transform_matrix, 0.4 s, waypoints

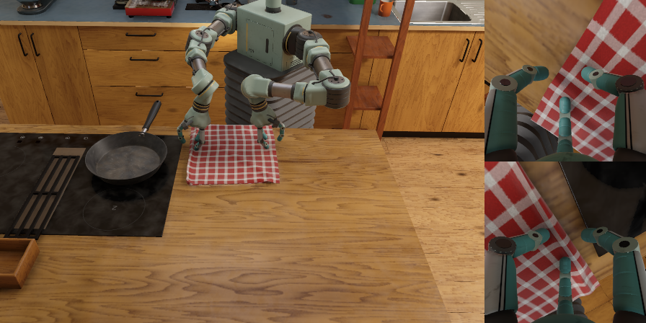R 578 127 20, 18 -17 -97, -22 -97 13, 49, tips 0 -33 147, 28 17 147, -27 16 146. L 359 321 20, -21 19 -96, 93 33 -14, 51, tips 0 33 146, 29 -17 147, -29 -17 146. Camera 1378 1223 980, -55 -57 -62, -72 69 1
right matrix: 0.959 -0.217 0.180 0.578 -0.188 -0.968 -0.166 0.127 0.210 0.126 -0.970 0.020; gripper: 0.049; thumb: 0.000 -0.033 0.147; index: 0.028 0.017 0.147; middle: -0.027 0.016 0.146
left matrix: -0.287 0.934 -0.213 0.359 0.925 0.328 0.192 0.321 0.249 -0.142 -0.958 0.020; gripper: 0.051; thumb: 0.000 0.033 0.146; index: 0.029 -0.017 0.147; middle: -0.029 -0.017 0.146

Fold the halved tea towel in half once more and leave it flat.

right matrix: 0.959 -0.218 0.180 0.577 -0.189 -0.968 -0.167 0.129 0.211 0.126 -0.969 0.015; gripper: 0.038; thumb: 0.000 -0.026 0.147; index: 0.024 0.014 0.147; middle: -0.024 0.013 0.147
left matrix: -0.286 0.933 -0.218 0.360 0.925 0.328 0.190 0.320 0.249 -0.148 -0.957 0.016; gripper: 0.042; thumb: 0.000 0.028 0.147; index: 0.025 -0.015 0.147; middle: -0.025 -0.014 0.147
